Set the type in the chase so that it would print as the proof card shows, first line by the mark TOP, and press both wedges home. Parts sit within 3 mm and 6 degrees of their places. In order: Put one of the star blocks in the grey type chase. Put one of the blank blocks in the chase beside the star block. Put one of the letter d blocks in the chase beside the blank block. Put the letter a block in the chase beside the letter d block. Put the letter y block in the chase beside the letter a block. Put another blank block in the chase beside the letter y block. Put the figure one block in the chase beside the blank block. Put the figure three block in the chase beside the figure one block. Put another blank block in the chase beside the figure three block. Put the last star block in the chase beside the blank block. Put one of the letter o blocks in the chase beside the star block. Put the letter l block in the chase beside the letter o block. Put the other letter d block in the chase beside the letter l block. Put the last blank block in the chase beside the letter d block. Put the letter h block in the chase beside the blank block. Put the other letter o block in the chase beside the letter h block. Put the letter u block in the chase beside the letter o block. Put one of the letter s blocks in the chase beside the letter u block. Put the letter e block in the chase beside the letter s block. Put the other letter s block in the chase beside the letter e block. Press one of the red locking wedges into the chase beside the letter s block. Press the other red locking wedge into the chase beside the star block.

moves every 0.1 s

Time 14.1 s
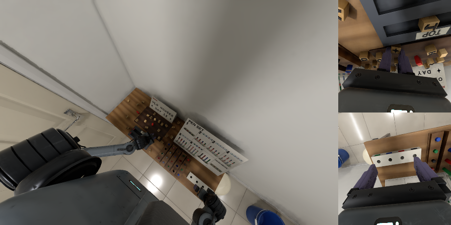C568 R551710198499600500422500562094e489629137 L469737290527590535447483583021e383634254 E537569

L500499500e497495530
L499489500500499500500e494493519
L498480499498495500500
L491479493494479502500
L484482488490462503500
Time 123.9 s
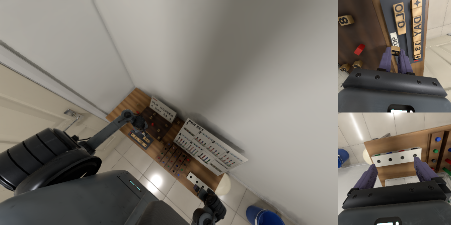C568 R552710198499600500422500562094e489629137 L447728298490599492418487444021e397642253 E537569

L492516480497468504500e522507462
L495517488499485503500e502500486
L496510497e494498499
L499503500500499500500e497499501
hold
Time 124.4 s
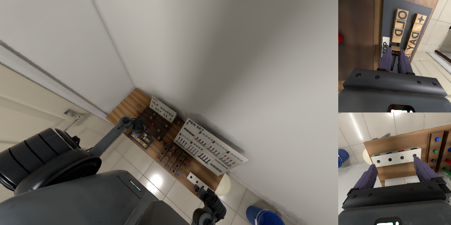C568 R551709198499600500422500562094e489629137 L445734292489598486440482422021e401644243 E537569

L501500500
L500500499
L502502497
L505505496
L505505499
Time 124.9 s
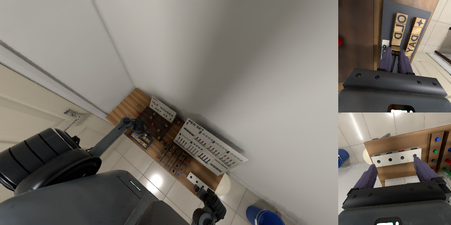C568 R552710198499600500422500562094e489629137 L446735291489598486440482422021e401643244 E537569

L502503502501500499500
L500504502504500497500
L500504501507500494500
L501504500509500493500
L502503499508500493515
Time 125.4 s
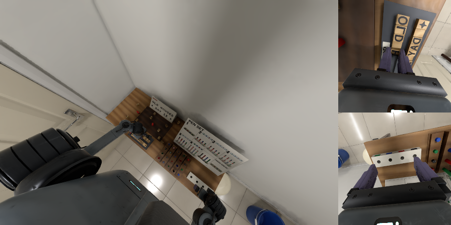C568 R551710198499600500422500562094e489629137 L446737291496600495439493421021e390638246 E537569

L502502499505500495508
L501502499
L501502500501500500500
L500501500
hold
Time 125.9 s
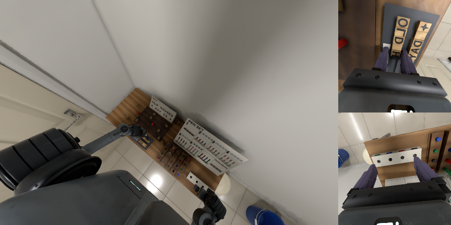C568 R552710198499600500422500562094e489629137 L447738291500600500439500421029e386636246 E537569

hold
hold
hold
L501489499500503500500
L506478498500509500500e496497501
L521477494500526500500e498499515
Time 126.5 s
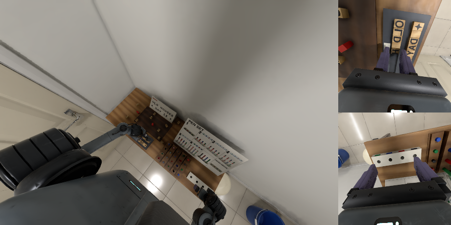C568 R551710198499600500422500562094e489629137 L449732290500600500430500428029e385635246 E537569

L536482490500544500505e504504530
L542489489500552500500e511507538
L541495488500554500500e518508540
L541500487499554500500e525509539
L542503486499553500500e531510536
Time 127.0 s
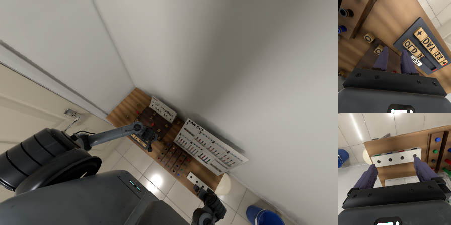C568 R551710198499600500422500562094e490629137 L471728282500600500402500520034e392638265 E537569

L540505487500551500500e533509533
L537506488500547500500e534508529
L527506491500534500500e528505520
L517506495500521500500
L507504497499510500500
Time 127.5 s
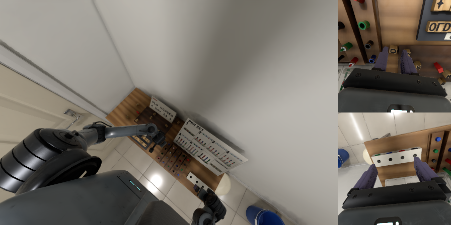C568 R552710198499600500422500562094e489629137 L485732277499600501435499576034e407641279 E537569

hold
L500500500500500500500
hold
hold
L499504500
L499508499500501500500
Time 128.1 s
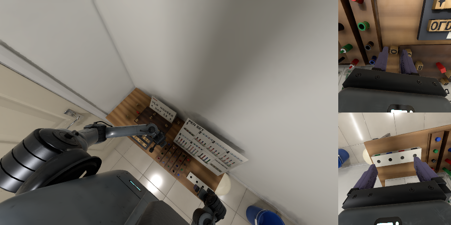C568 R552710198499600500422500562094e489629137 L485733276499600500436499576034e408641279 E537569

L499513499
L501515500
L500512500
L500508499
L500504500
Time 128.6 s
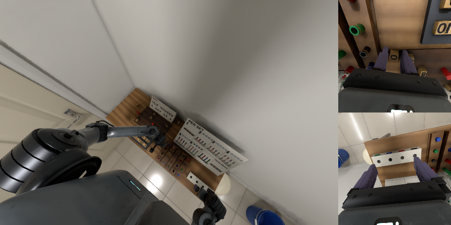C568 R552710198499600500422500562094e489629137 L485739276499600500436499577034e410641280 E537569

hold
hold
L500500500500500500479
hold
hold
L500500499
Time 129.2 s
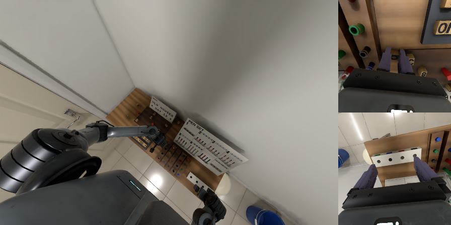C568 R552710198499600500422500562094e489629137 L485739276499600500436499577021e410641280 E537569

hold
hold
L500500500500500500491
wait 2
L500492500
L500482500
L498471501499501500500
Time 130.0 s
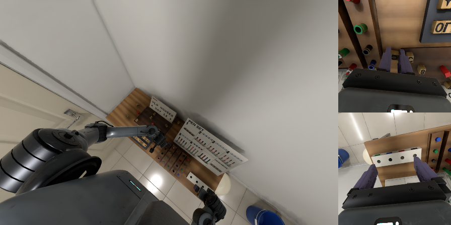C568 R552710198499600500422500562094e489629137 L485735276499600500436499577021e408641280 E537569

L493464503499506500500e491498496
L478468510498520499500
L463478518496534498500
L452487522495542499500
L448493522494546500500
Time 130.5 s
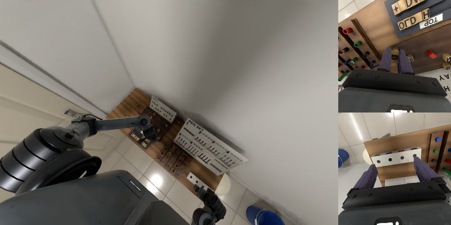C568 R551710198499600500422500562094e489629137 L470721283501600495476505597021e396632288 E537569

L448499520493548500500
L448503521494547501500
L452508520495542502500
L458513517495536502500
L474520509497522501500
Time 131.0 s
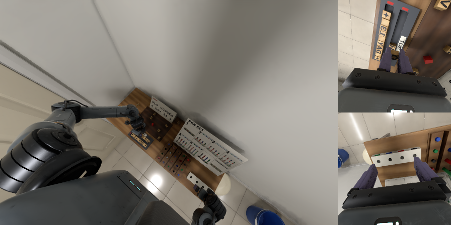C568 R552710198499600500422500562094e489629137 L443724294491599487555516582021e386618299 E537569

L488525501500508501500
L496523496
L498517497
L499508499500500500500
hold
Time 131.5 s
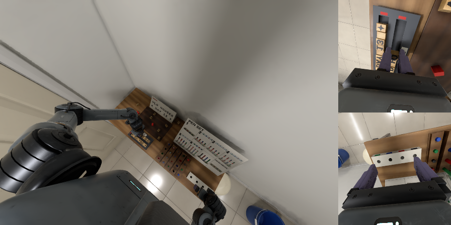C568 R552710198499600500422500562094e489629137 L440734294489599487560517578021e387621297 E537569

L500500500
hold
L500501500
L503503498
L506505496
L505505497
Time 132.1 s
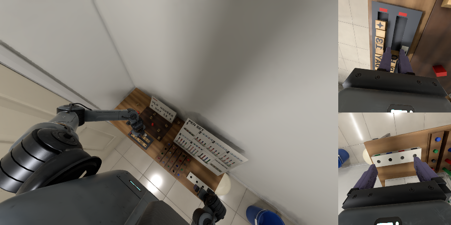C568 R552710198499600500422500562094e489629137 L441735293489599487560517578021e389622296 E537569

L502504500501500499500
L500504501504500497500
L500504500507500494500
L501503499509500493500
L502503499508500493515
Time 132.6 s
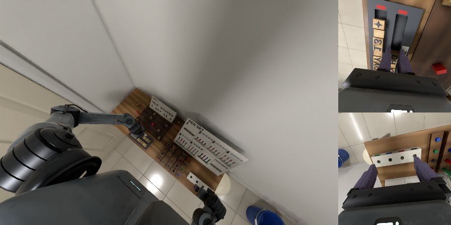C568 R551710198499600500422500562094e489629137 L441737293497600498561503579021e384620294 E537569

L502502499505500496508
L501501500
hold
L501501500500500499500
hold
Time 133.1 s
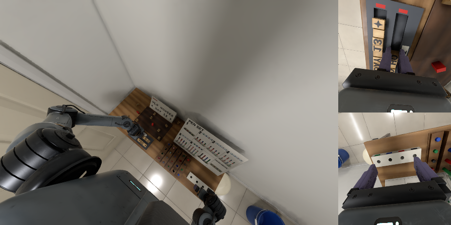C568 R551710198499600500422500562094e489629137 L442738293500600501561499579022e382619293 E537569

hold
hold
hold
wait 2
L498490501
L495480505500501500500
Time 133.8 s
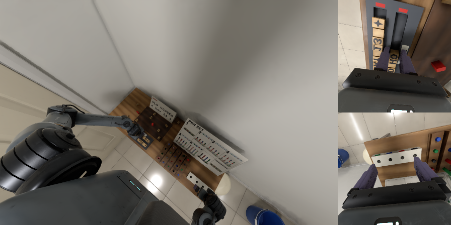C568 R552710198499600500422500562094e489629137 L442736293500600501561499579029e381617294 E537569

L482478520500503500500
L469480535500504500505
L460485545500505501500
L459491548500506500500
L460498548500507500500
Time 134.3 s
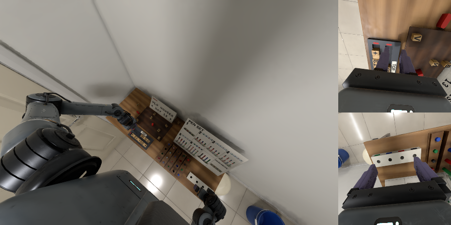C568 R552710198499600500422500562094e489629137 L426727312500600501568499574030e375602301 E537569

L460503548500506500500
L463507544500505500500
L467508539500505500500
L477508527500504500500
L487507516
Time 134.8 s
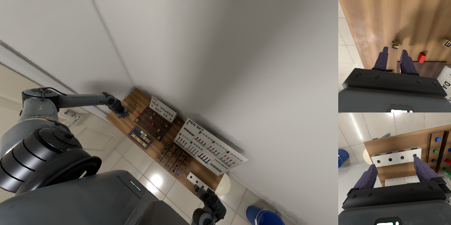C568 R552710198499600500422500562094e489629137 L407730334500600501575499567034e376600303 E537569

L494505507
hold
hold
hold
L499504499500501500500
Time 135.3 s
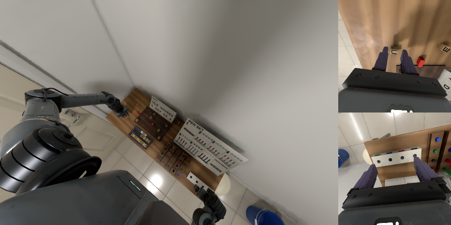C568 R552710198499600500422500562094e489629137 L406732336500600501575499566034e376601303 E537569

L499509500
L500513500
L501515500
L501513500
L500509500
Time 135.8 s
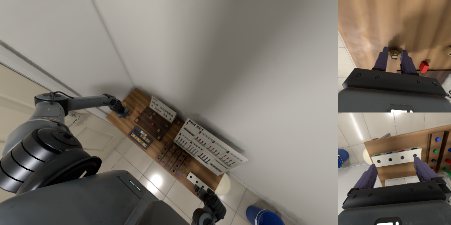C568 R552710198499600500422500562094e489629137 L406739336500600501575499566034e379607302 E537569

L500504500
hold
L500500500500500500479
hold
hold
L500500501
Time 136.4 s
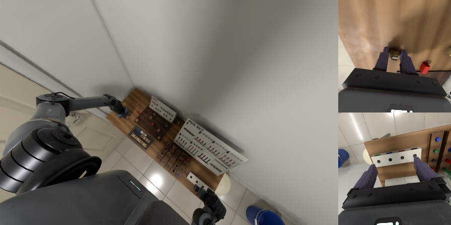C568 R552710198499600500422500562094e489629137 L406739336500600501575499566024e380608302 E537569

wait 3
L500500500500500500491
hold
hold
L499489500
L501478497
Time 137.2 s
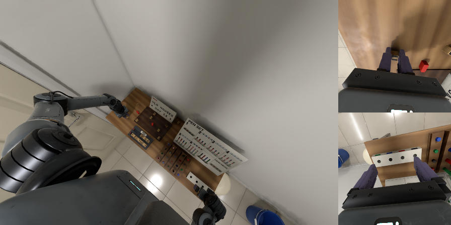C568 R552710198499600500422500562094e489629137 L406736336500600501575499566021e379606302 E537569

L511472488499498502500
L524472474498496503500
L535479461496494503500
L539489452495493504500
L542500448495493505500
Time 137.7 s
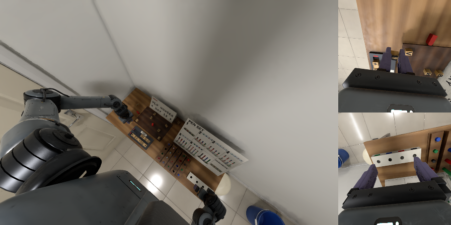C568 R551710198499600500422500562094e489629137 L421725317494600495568507573021e376601303 E537569

L543507449495493505500
L538513455495494504500
L530516463496495503500
L518517477497496502500
L507515489
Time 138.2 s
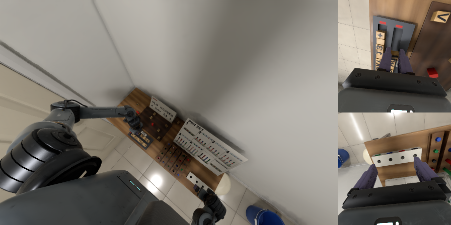C568 R552710198500600500422500562094e489629137 L437733297489599487560517578021e385617298 E537569

L501509497
hold
hold
hold
L502503498
L503506496
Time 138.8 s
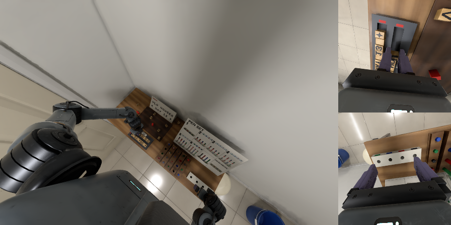C568 R551710198499600500422500562094e489629137 L437735296489599487560517578021e387619297 E537569

L503505497
L502503500501500499500
L501503502504500497500
L500504500507500495500
L501504499509500493500
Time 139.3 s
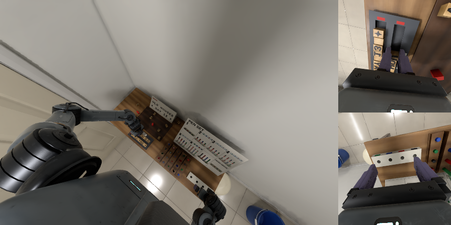C568 R551710198499600500422500562094e489629137 L438737296493599493561510579021e385619296 E537569

L502503498508500493515
L502502498505500496508
hold
hold
L500501500500500500500
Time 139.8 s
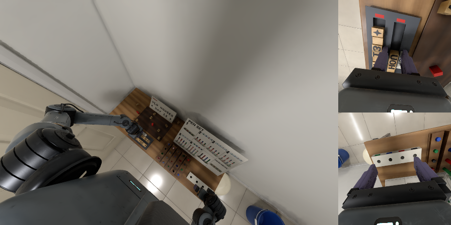C568 R552710198499600500422500562094e489629137 L439738295500600501561500579029e381617294 E537569

hold
hold
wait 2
L501490500
L507480501
L525479507502501499500
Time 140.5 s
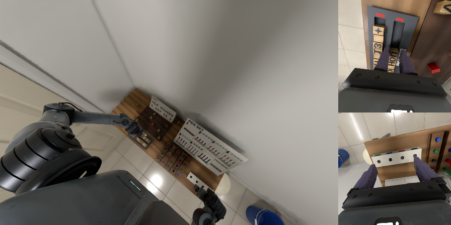C568 R551710198499600500422500562094e489629137 L440734295500600501561500579029e380615295 E537569

L545483513503501497505
L559488516503502497500
L562492519503502498500
L563495520504502497500
L562497519504502497500
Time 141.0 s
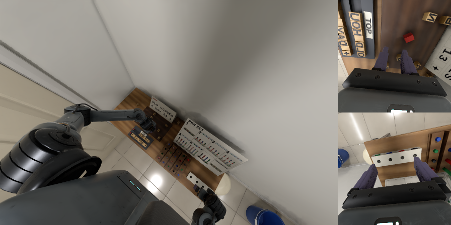C568 R552710198500600500422500562094e490629137 L470728304505600507564491577034e396626297 E537569

L562499517503502497500
L563500517503502497500
L563502517504502497500
L561503517504502497500
L557504516503502497500
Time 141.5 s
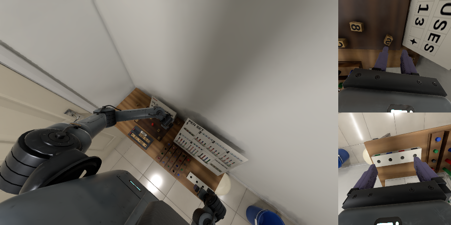C568 R552710198500600500422500562094e490629137 L504729313511599513566483573034e423635298 E537569

L551505514503502497500
L537503511
L522501506502500499500
L509501503
hold
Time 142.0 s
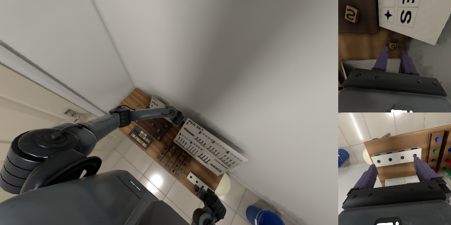C568 R552710198499600500422500562094e489629137 L522730318514598516567479571034e439636299 E537569

hold
hold
hold
L500505499500501500500
L500511499500502500500
L501515500
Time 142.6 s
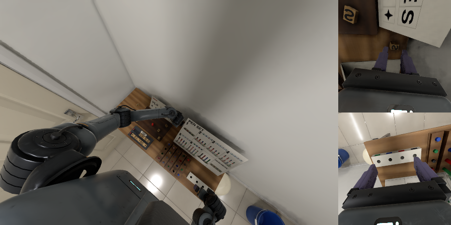C568 R552710198499600500422500562094e489629137 L522733317514598516568479570034e440636298 E537569

L502517502
L502514502
L501509502
L500504502
hold
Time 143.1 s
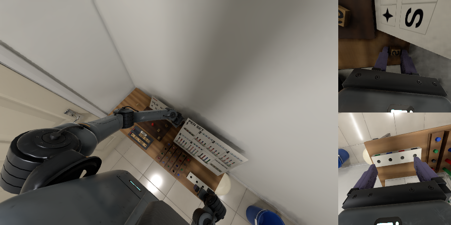C568 R552710198499600500422500562094e489629137 L523739318514598516568479570034e443636297 E537569

hold
L500500499500500500479
hold
L500501499
hold
hold
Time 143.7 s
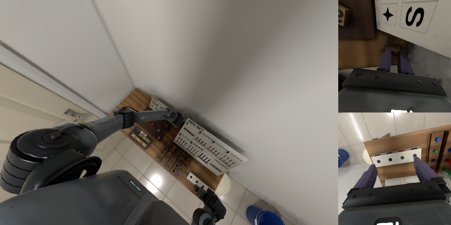C568 R552710198499600500422500562094e489629137 L523739318514598516568478570021e444636297 E537569

hold
hold
hold
L498490498
L494479496500498500500
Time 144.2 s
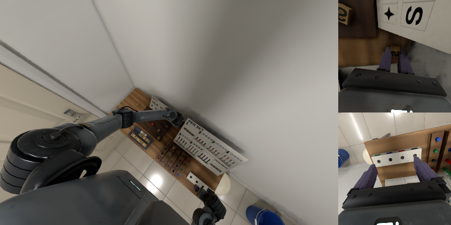C568 R552710198499600500422500562094e489629137 L522736317514598516568478570021e442636297 E537569

L484471494500489500500
L473469491499477500500e466505493
L461477491499463500500
L453488493499453500500
L449495492499448501500
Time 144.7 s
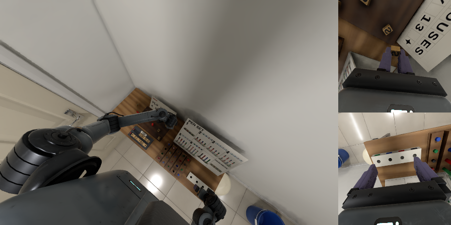C568 R552710198499600500422500562094e489629137 L503724313503598520514479597021e424640290 E537569

L449496491500446501500
L450497491500446500500
L449499491499446500500
L448500490499446500500
L449501489500446500500
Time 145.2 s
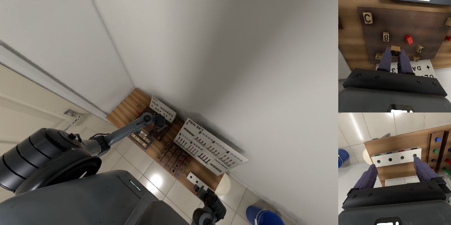C568 R552710198499600500422500562094e489629137 L477723308486598512425481563021e411646263 E537569

L450501490500447501500
L452502490500447500500
L453504489500447500500
L453506488500447500500
L454506489500447500500
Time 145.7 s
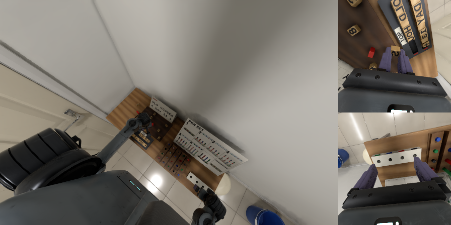C568 R552710198499600500422500562094e489629137 L451725303483598494406482469021e410646237 E537569

L456508490500449500500
L463513491501457500500
L471518491501468500500
L483519494500483500500
L495517498
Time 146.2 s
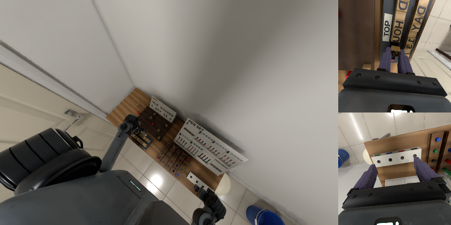C568 R552710198499600500422500562094e489629137 L435733300490598485440482422021e420645225 E537569

L499510500
hold
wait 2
L501500500
hold
hold
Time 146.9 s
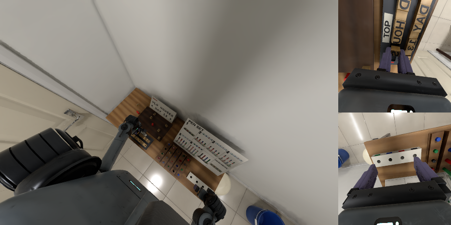C568 R552710198499600500422500562094e489629137 L435734300490598486439482422021e419645226 E537569

L501500500
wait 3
L503503498
L505506496
L504506498
L501504501501500500500
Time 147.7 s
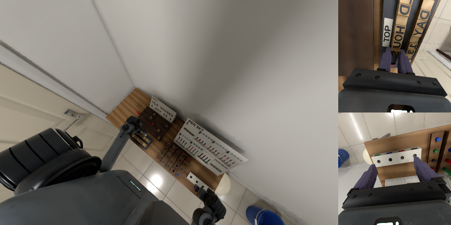C568 R552710198499600500422500562094e489629137 L437736299490598486439482422021e419645226 E537569

L500503502504500497500e497498495
L500503500508500494500
L502503499509500493500
L503503498508500494514
L502503499505500496508
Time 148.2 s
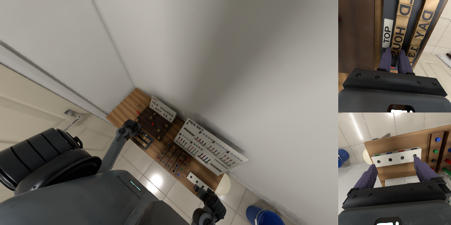C568 R552710198499600500422500562094e489629137 L437738298499600497439497421021e419643220 E537569

L501502500502500498500
hold
hold
hold
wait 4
L499500500
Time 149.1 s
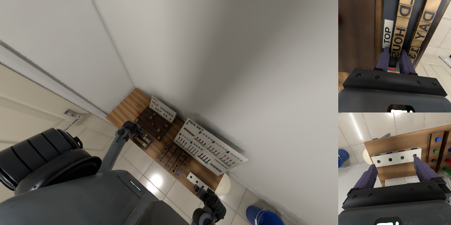C568 R552710198499600500422500562094e489629137 L437738298501600499438500421029e419643219 E537569

hold
hold
hold
L500490501
L500480506500501500500
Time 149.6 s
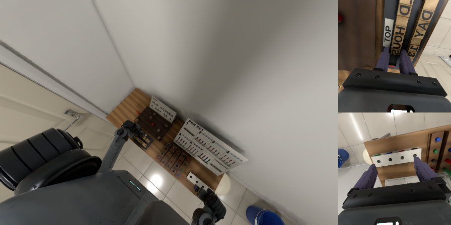C568 R552710198499600500422500562094e489629137 L437735299500600499438500421029e420642218 E537569

L498476524500504500500
L495477544500508500505
L493482558500510500500
L492490562500511500500
L493496562500512500500
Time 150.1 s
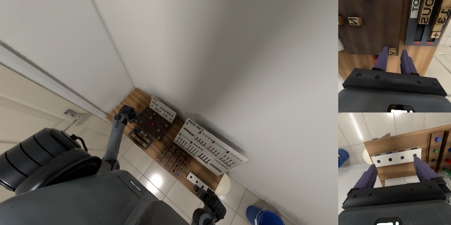C568 R552710198499600500422500562094e489629137 L434727325501600499426500433034e427649236 E537569

L492500563500511501500
L491503563500511501500
L491504561501511500500
L492506556501510500500
L493507549500509500500
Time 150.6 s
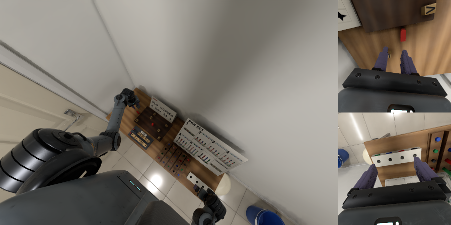C568 R552710198499600500422500562094e489629137 L430729358500600499414499449034e424648270 E537569

L495507535500507500500
L497506520
L499505507501501500500
hold
hold
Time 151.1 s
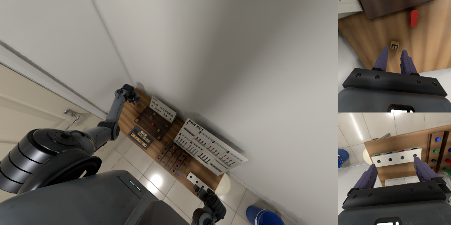C568 R552710198499600500422500562094e489629137 L429731366500600500411500453034e422643283 E537569

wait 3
L501500500
hold
L501500500
hold
hold
L500505500
L500510500500501500500
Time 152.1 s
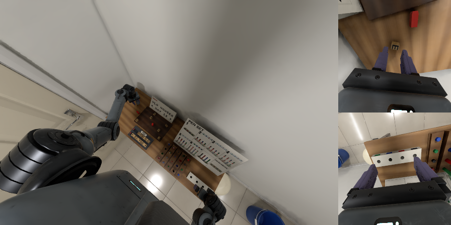C568 R552710198499600500422500562094e489629137 L430732366500600500412500453034e423643283 E537569

L500514500
L501515501500501500500
L500512500
L500508500
L500504499
